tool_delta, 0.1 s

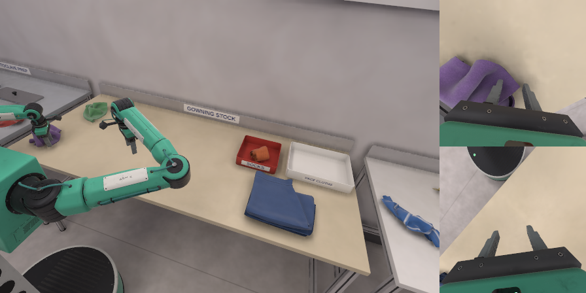R -365 703 845, 0 100 1, -60 -1 80, 61. L -920 875 1061, -2 100 7, 37 7 -93, 44. Base. Camera 901, 4 62 78, 100 -7 0

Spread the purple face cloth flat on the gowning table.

R500500500 L501501503 B500500500
